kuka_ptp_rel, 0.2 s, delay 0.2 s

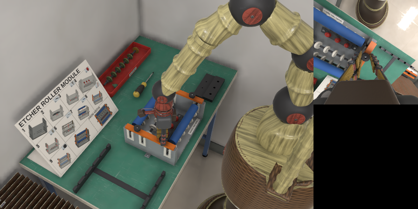R joints -20 4 43 108 0 25 167, 433 144 137, 0 0 -100, -55 84 0, 27. Torso joints 361. Base. Camera 95 818 1232, 31 -57 -76, -88 -48 0

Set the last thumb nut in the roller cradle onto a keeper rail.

PTP_REL {A1 -0.01, A2 0.01, A3 0.35, A4 0.13, A5 0.00, A6 -0.96, A7 0.11}
GRIP(41.8)
